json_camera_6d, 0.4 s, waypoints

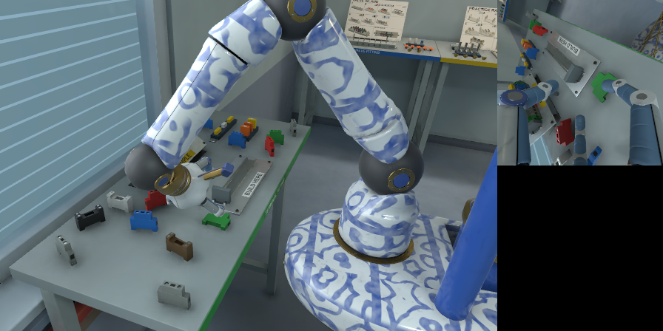R -95 64 832, 25 24 94, -25 95 -18, 74, tips 0 -45 147, 39 23 147, -39 23 147. Base. Camera 551, 4 -87 -49
{"arm": {"position": [-0.095, 0.064, 0.832], "rotation": [0.937, 0.187, -0.296, -0.248, 0.952, -0.182], "gripper": 0.074, "thumb": [0.000, -0.045, 0.147], "index": [0.039, 0.023, 0.147], "middle": [-0.039, 0.023, 0.147]}, "base": [0.000, 0.000, 0.000]}

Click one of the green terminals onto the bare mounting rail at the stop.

{"arm": {"position": [-0.079, 0.060, 0.841], "rotation": [0.931, 0.201, -0.305, -0.345, 0.758, -0.553], "gripper": 0.081, "thumb": [0.000, -0.048, 0.146], "index": [0.042, 0.024, 0.147], "middle": [-0.041, 0.023, 0.147]}, "base": [0.000, 0.000, 0.000]}
